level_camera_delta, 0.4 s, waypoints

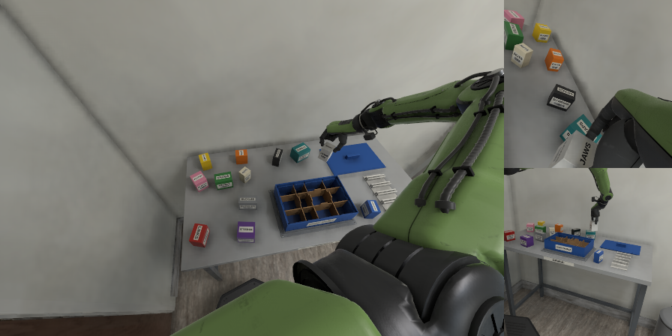R 313 529 523, 0 100 0, -78 0 63, 23, tips 15 20 124, 15 72 125, 6 44 67, -10 41 59. Base. Head -25 52. Camera 700, 0 79 61, 100 0 0

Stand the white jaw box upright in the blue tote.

R500499501500500500485t500505499i500495499m500500500r500500501 B499500499
